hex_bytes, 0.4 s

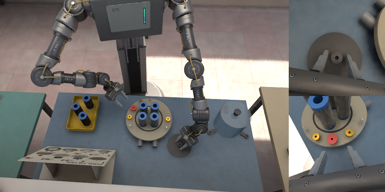R -159 1198 663, 51 82 -26, -46 0 -89, 54. L 185 1296 417, -48 84 -25, -45 0 89, 44. Base. Camera 1319, -2 86 50, 100 2 0

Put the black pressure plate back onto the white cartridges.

80080080080080080082B8008057FE7F68017FFAE2800800800
